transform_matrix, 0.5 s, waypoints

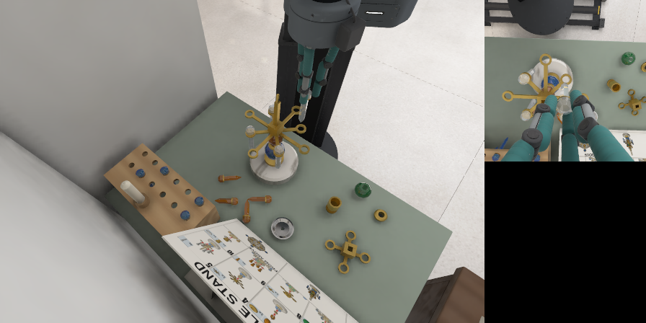R 378 -16 290, 0 0 -100, -26 97 0, 21. Base. Camera 792 -32 706, -48 -17 -86, -21 97 -7
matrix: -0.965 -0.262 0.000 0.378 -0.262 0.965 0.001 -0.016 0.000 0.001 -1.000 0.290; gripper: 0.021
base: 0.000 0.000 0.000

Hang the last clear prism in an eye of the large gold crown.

matrix: -0.965 -0.261 0.002 0.377 -0.261 0.965 0.000 -0.016 -0.002 0.000 -1.000 0.278; gripper: 0.017
